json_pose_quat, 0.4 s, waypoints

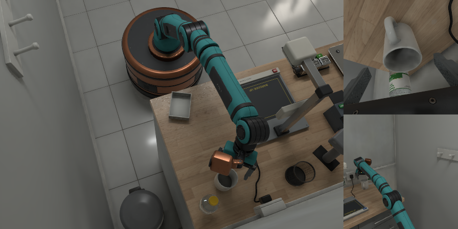R 1065 -94 129, 30 -27 -91, 67 74 0, 110. Camera 1198 -386 1208, -35 14 -92, 33 94 1
{"arm": {"position": [1.065, -0.094, 0.129], "rotation": [0.193, 0.352, 0.913, -0.075], "gripper": 0.110}}

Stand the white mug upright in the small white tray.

{"arm": {"position": [1.082, -0.105, 0.073]}}
